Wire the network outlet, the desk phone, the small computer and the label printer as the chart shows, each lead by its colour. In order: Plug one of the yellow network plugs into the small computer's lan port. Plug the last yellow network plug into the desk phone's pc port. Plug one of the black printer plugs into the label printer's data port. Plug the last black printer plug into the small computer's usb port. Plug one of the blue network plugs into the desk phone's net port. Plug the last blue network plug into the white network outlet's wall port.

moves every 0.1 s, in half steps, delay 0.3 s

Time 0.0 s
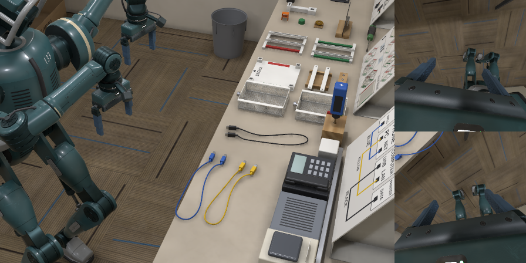C539 R435762590500600500438500422110e381733544 L450750663500600500438500421110e432707735

hold
R500494500 L500494500
R500480500e500480500 L500480500e500482500
R500464500e500464500 L500464500e500464500
R500456500e500456500 L500456500e500454500
R500460500e500460500 L500460500e500458500
R500472500e499470498 L500472500e501470502
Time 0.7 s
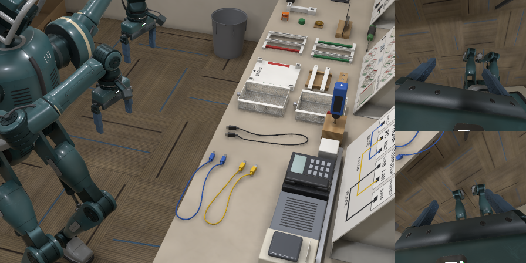C539 R435758590500600500438500422110e381729544 L450746663500600500438500421110e432703735

hold
hold
hold
hold
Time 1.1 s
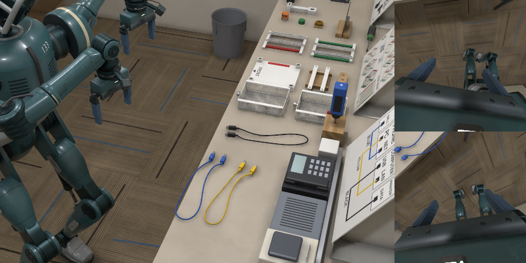C539 R435752590500600500438500422110e381723544 L450740663500600500438500421110e432697735

hold
R500500500 B502501501
B508503506
B518508513
B530513521
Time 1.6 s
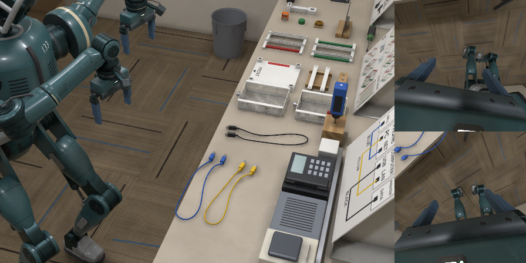C539 R435752589500600500438500422110e381723544 L450740663500600500438500421110e432697735

B540518527
B549521533
B555524538
B559527541
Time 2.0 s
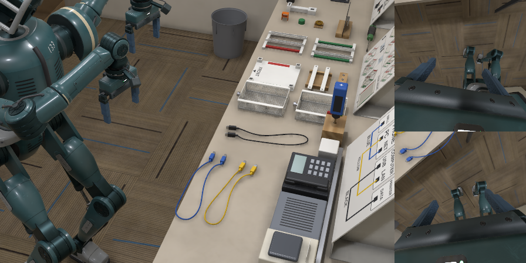C539 R444752591500600500441500420110e391723544 L456740665501600500441500419110e436697736

B561529544
B561529544
B560527542
B557525539
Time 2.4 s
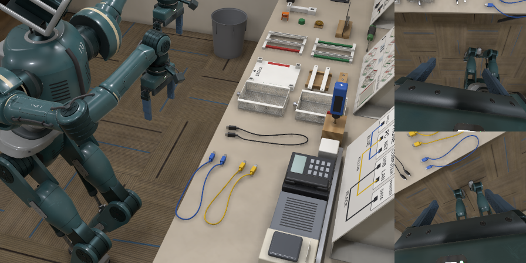C539 R477752597500600500451500413110e436723544 L480740672501600500451500413110e453697741

B551523536
B543520531
B534515524
B524510517
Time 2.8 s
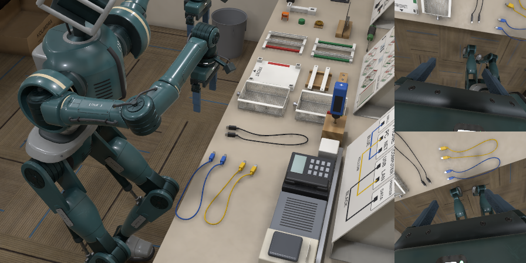C539 R509753607500600500462500408110e472723549 L503740681500600500462500407110e467697747

B513505509
hold
hold
hold
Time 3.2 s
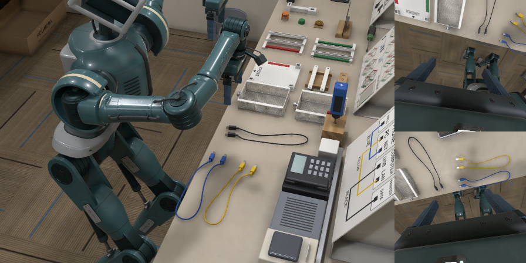C539 R524753614500600500467500405110e488723553 L514740688500600500468500405110e473697750

hold
hold
hold
hold
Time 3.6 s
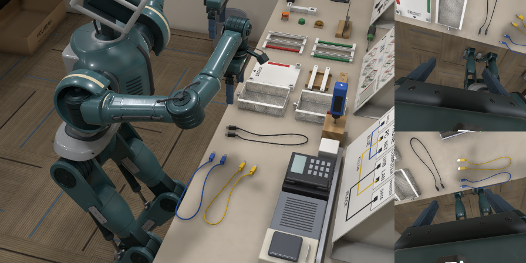C539 R525752614500600500468500405110e489723553 L514740688500600500468500405110e473697750

hold
L501500502
L502500506497496500500
L505502509496494498500
L506504511493492498500e489514512
L506504513493492498500e486516514
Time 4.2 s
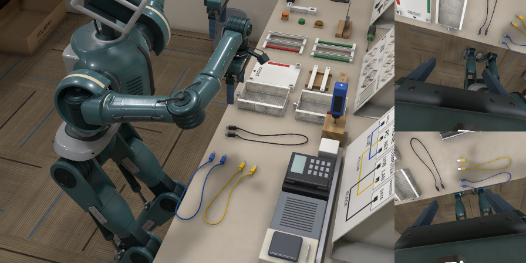C539 R525752614500600500468500405110e489723553 L514740688500600500468500405110e473697751

L507504515490490498500e488524517
L510508518489488499500e490532519
L511510517487488500500e489536522
L511512517486488499500e491540520
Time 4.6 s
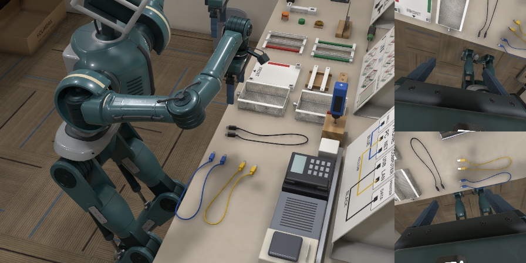C539 R525752614500600500468500405110e489723553 L515741691502600495474496404110e471702754

L514514514486488499500e494544521
L513518510484488500500e498550520
L515520506483490501500
L516522500483492501500e507554515
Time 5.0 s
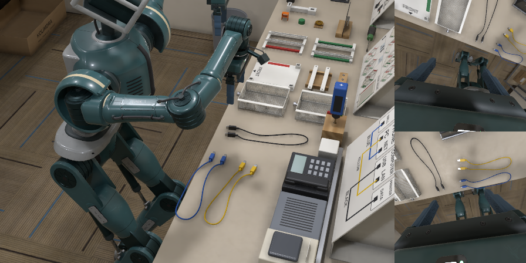C539 R525752614500600500468500405110e489723553 L518743694504599485483486403110e469710758

L516524494483494501500e513554510
L518526488486496501500e522558508
L519524479486498501500e533558502
L520524471486500501500e534550498
